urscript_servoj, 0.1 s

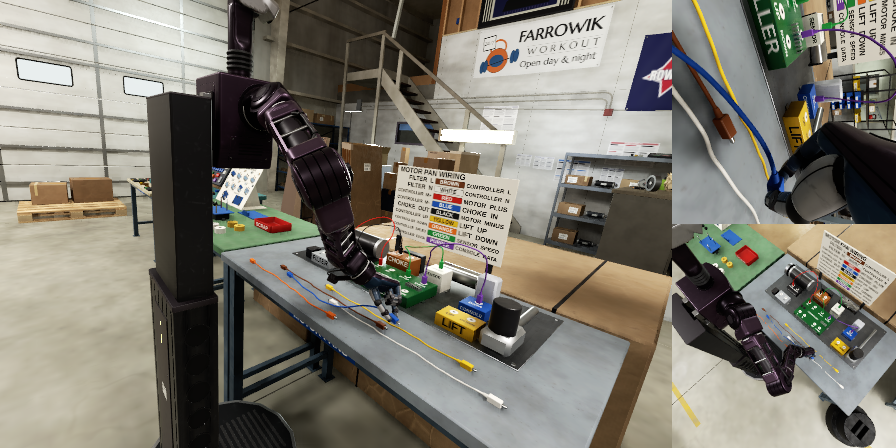R joints -38 65 -21 111 -27 -56 67, 255 -435 67, -1 -59 -81, 100 -1 0, 2, tips 13 30 104, 13 51 105, 6 38 53, -8 34 48, -18 35 43. Torso joints 883. Base. Camera -330 -875 463, 64 73 -24, 77 -64 8
servoj([-0.6574, 1.1344, -0.3678, 1.9367, -0.4703, -0.9824, 1.1714])
rq_move(250)
set_thumb([0.013, 0.030, 0.104])
set_index([0.013, 0.051, 0.105])
set_middle([0.006, 0.038, 0.053])
set_ring([-0.008, 0.034, 0.048])
set_little([-0.018, 0.035, 0.043])
set_torso([0.883])
set_base([0.000, 0.000, 0.0000])

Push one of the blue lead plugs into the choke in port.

servoj([-0.6252, 1.2143, -0.3194, 2.0280, -0.2343, -0.9609, 1.1941])
rq_move(254)
set_thumb([0.014, 0.042, 0.100])
set_index([0.015, 0.038, 0.101])
set_ring([-0.008, 0.035, 0.048])
